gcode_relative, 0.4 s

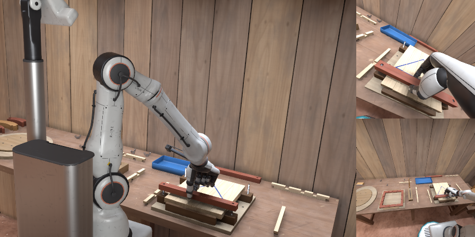R 467 -137 99, 2 17 -99, 100 -6 1, 11, tips 22 44 176, 22 89 178, 10 64 89, -15 61 79, -31 60 72. Base. Camera -826 -617 790, 88 39 -27, 41 -91 6

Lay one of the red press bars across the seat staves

G91 G1 X0.1 Y0.6 Z-11.4 A-0.3 B-0.2 C0.0 S0.0
